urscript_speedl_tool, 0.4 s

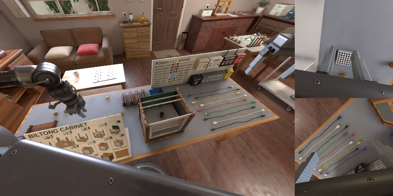R 450 222 309, 0 100 0, -98 0 21, 110. L -395 529 319, 1 100 0, -25 0 97, 32. Base. Head 12 50. Camera 1455, 0 77 64, 100 0 0

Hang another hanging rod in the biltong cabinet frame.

speedl(in_tool([0.000, 0.000, 0.000, 0.00, 0.00, 0.00]), a=5) # right
rq_move(0) # right
speedl(in_tool([0.278, 0.039, 0.069, 0.01, 0.01, 0.03]), a=5) # left
rq_move(182) # left
set_base([0.000, 0.000, 0.000])
set_head([0.00, 0.00])
